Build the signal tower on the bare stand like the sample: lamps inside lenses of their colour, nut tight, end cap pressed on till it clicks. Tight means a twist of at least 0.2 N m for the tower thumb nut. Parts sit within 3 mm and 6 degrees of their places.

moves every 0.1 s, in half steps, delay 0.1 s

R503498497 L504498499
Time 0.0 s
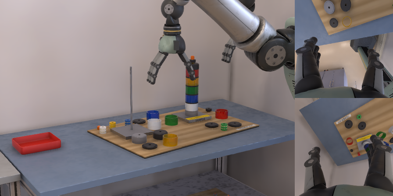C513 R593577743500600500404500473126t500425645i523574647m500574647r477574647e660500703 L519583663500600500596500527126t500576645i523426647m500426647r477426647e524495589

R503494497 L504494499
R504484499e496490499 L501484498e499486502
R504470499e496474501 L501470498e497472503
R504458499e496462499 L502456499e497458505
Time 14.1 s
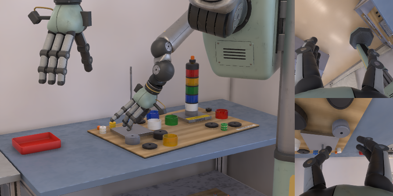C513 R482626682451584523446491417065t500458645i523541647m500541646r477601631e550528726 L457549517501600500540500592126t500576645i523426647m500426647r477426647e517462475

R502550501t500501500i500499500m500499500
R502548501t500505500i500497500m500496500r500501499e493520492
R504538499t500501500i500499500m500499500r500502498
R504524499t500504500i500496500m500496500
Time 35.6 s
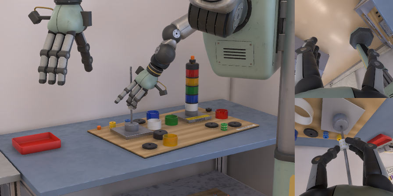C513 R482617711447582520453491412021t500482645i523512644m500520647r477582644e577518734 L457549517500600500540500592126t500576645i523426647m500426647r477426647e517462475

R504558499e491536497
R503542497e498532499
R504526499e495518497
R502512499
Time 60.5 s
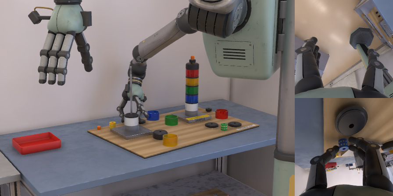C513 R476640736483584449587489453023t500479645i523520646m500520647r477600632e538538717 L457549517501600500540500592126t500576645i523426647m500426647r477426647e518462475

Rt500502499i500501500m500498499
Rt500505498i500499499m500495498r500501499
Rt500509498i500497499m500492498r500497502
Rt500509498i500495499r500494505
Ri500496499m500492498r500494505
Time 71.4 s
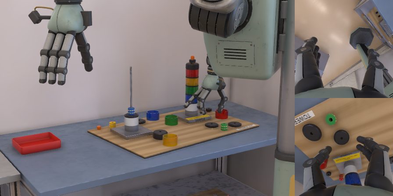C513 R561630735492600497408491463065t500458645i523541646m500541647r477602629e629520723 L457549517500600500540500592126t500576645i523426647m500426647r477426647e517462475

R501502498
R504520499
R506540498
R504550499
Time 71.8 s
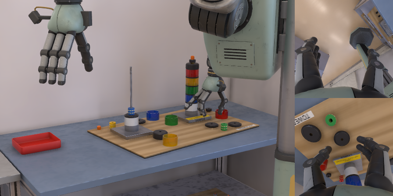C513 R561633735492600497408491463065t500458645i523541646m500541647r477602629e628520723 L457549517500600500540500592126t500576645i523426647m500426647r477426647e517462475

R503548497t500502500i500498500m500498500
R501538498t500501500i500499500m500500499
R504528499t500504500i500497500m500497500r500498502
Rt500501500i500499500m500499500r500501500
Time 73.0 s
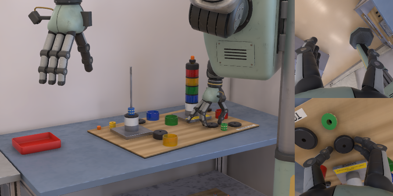C513 R562643735493600498407493463055t500462644i523534646m500534646r477594636e621521726 L457549517500600500540500592126t500576645i523426647m500426647r477426647e517462475

Rt500507500i500498500m500498500r500497502
Rt500507500r500497502
Ri500498500m500498500r500496502
Rt500508500r500497502
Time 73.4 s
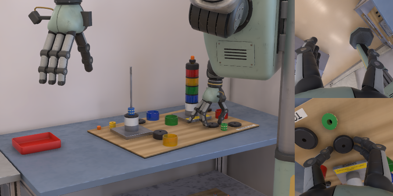C513 R562643735493600498407493463053t500462644i523532646m500532646r477589640e621521726 L457549517500600500540500592126t500576645i523426647m500426647r477426647e517462475

Rr500498501
Rr500498501
Ri500499500m500499500r500499500
Rr500499500
Rr500499500
Rt500508500m500499500
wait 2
R497500497i500499500m500498500
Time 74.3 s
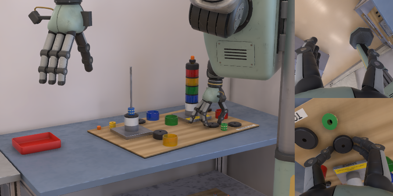C513 R562643735493600498407493463050t500464644i523530646m500531646r477583642e621521726 L457549517500600500540500592126t500576645i523426647m500426647r477426647e517462475

R497494497
R499490498i500498500m500496500
R501490498t500505500i500498500
R501490498t500505500i500497500m500496500
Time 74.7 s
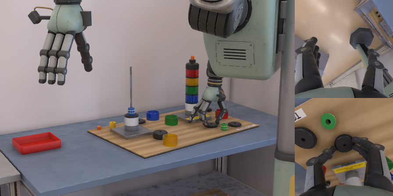C513 R561642735492600497408491463042t500470644i523529646m500529646r477583642e622521726 L457549517501600500540500592126t500576645i523426647m500426647r477426647e517462475

R501486498i500497500m500497500
R496472499t500500501i500500501m500500501r500519487
R496474501t500502501i500497501m500497501
Rt500504500i500496500m500496500
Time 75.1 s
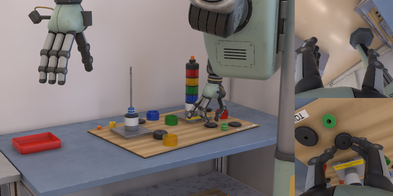C513 R561637735491600497408491463036t500473645i523527647m500527647r477592637e624520725 L457549517500600500540500592126t500576645i523426647m500426647r477426647e517462475

Rt500505500i500495500m500495500
Rt500505500i500494500m500494500
Rt500505500i500495500m500495500
Rt500505500i500495500m500495500
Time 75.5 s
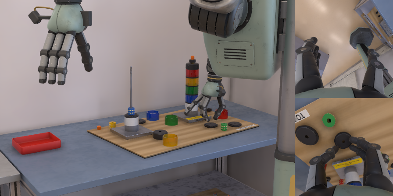C513 R561637735491600497408491463026t500477645i523521647m500521647r477602630e625520724 L457549517500600500540500592126t500576645i523426647m500426647r477426647e517462475

Rt500505500i500495500m500494500
Rt500505500i500495500m500495500
Rt500505500i500495500m500495500
Rt500505500i500495500m500494500
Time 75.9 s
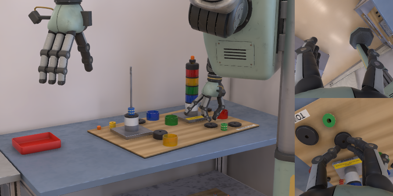C513 R561637735491600497408491463015t500483645i523516647m500515647r477602629e625520724 L457549517501600500540500592126t500576645i523426647m500426647r477426647e517462475

Rt500505500i500495500m500495500
Rt500505500i500495500m500494500
Rt500505500i500494500m500494500
R501496498t500499500i500501500m500502500
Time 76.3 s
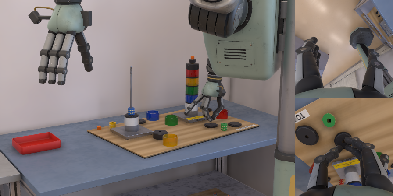C513 R561637735491600497408491463004t500488645i523510647m500510647r477602629e625520724 L457549517500600500540500592126t500576645i523426647m500426647r477426647e517462475

R501484498t500494500i500506500m500507500
R501470496t500490500i500510500m500511500
R501466496t500488500i500512500m500512500
R501470496t500488500i500512500m500512500
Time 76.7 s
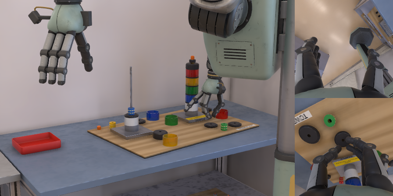C513 R561633734491600497408491463014t500483645i523515647m500515647r477602629e627520724 L457549517501600500540500592126t500576645i523426647m500426647r477426647e517462475

R499482498t500487500i500512500m500512500
Rt500487500i500512500m500512500
Rt500487500i500512500m500512500
Rt500487500i500512500m500512500
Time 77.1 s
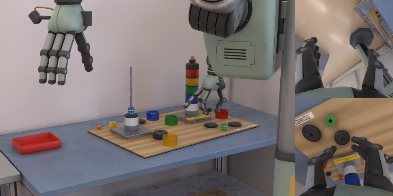C513 R561630734491600497408491463042t500469645i523529647m500529647r477602629e628519723 L457549517500600500540500592126t500576645i523426647m500426647r477426647e517462475

Rt500490500i500510500m500510500
Rt500493500
hold
R501498498
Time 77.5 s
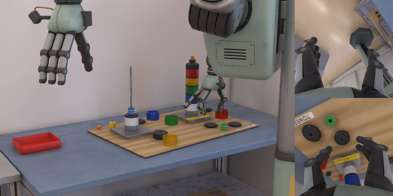C513 R561630734491600497408491463064t500459645i523540647m500540647r477602629e628519723 L457549517500600500540500592126t500576645i523426647m500426647r477426647e517462475

R501506498
R501526498
R502544499
R502552499
R501548498t500503500i500497500m500497500
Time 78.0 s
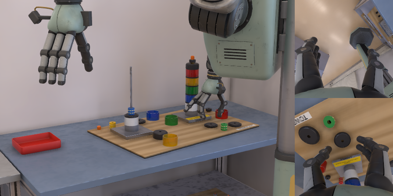C513 R561635734492600497408491463065t500458645i523541647m500541647r477602629e625520724 L457549517500600500540500592126t500576645i523426647m500426647r477426647e517462475

R502534499t500502500i500498500m500498500
R504522499t500506499i500496499m500496499r500496504
Rt500502500i500498500m500498500r500501500
Rt500505501i500495500m500495500
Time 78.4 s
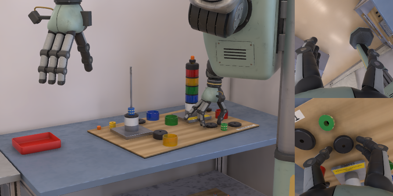C513 R561642734492600497407492463061t500460645i523539647m500539647r477602630e621521726 L457549517500600500540500592126t500576645i523426647m500426647r477426647e517462475

Rt500505501i500495500m500495500
Ri500495500m500495500
R499510498i500495500m500495500
Rt500505500i500495500m500495500
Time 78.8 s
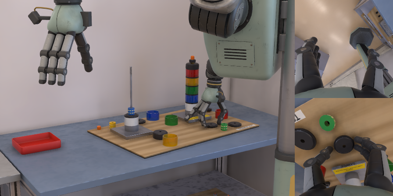C513 R561643734493600498407493463055t500461645i523534647m500534647r477601631e620521727 L457549517501600500540500592126t500576645i523426647m500426647r477426647e517462475

Ri500495500m500495500
Ri500495500m500495500
Ri500495500m500499500
Rt500500501i500495500
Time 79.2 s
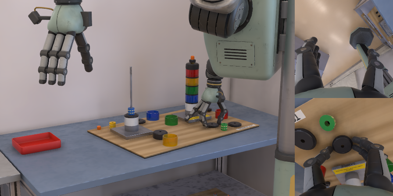C513 R561643734494600498407493463050t500461644i523528647m500529647r477601631e620521727 L457549517500600500540500592126t500576645i523426647m500426647r477426647e517462475

Ri500495500
Ri500499500m500499500
Rt500504500i500498499m500497499r500501499
Rt500507500i500498499m500495499r500497502
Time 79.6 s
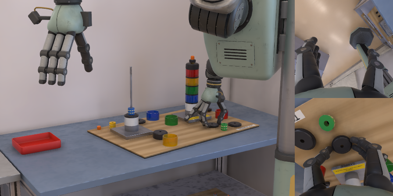C513 R561643734494600498407493463051t500460645i523525647m500529647r477601631e620521727 L457549517501600500540500592126t500576645i523426647m500426647r477426647e517462475

Rr500495504
Rm500497500r500494504
Rr500497502
Rr500499501
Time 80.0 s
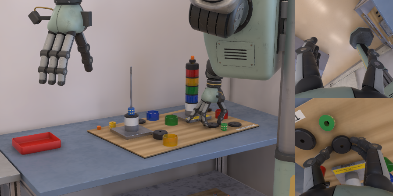C513 R561643734494600498407493463049t500461644i523524646m500527646r477592638e620521727 L457549517500600500540500592126t500576645i523426647m500426647r477426647e517462475

hold
hold
R499504498
R499498498
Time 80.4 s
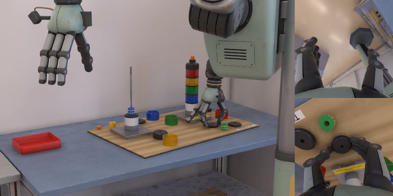C513 R561643734493600498407493463049t500461644i523524646m500527647r477592638e620521727 L457549517500600500540500592126t500576645i523426647m500426647r477426647e517462475

R499494498
R499492498t500506500i500497500m500496499
R501490498t500505499i500496499
R501488498t500505499i500494499m500496499
